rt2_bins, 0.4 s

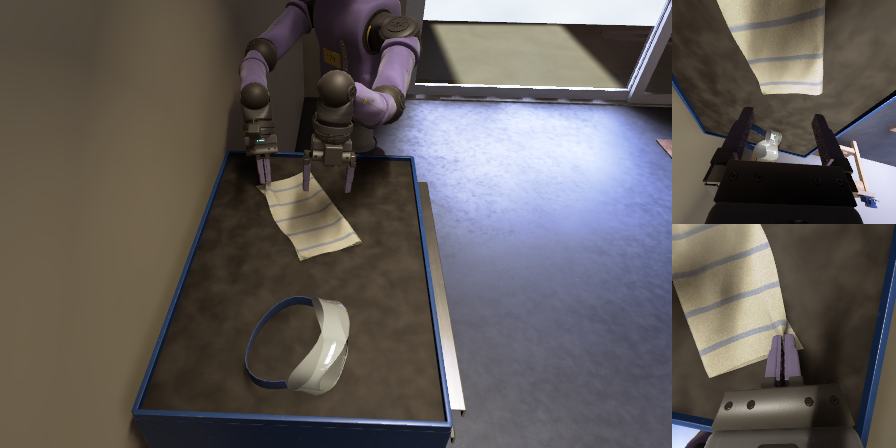R 464 161 986, 30 50 -81, 86 -52 0, 2. L 462 365 1082, 23 11 -97, -79 60 -12, 68. Camera 956 910 1640, -51 -54 -67, -73 68 1

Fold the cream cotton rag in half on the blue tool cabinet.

0 129 127 127 128 128 128 248 128 128 128 128 128 128 0
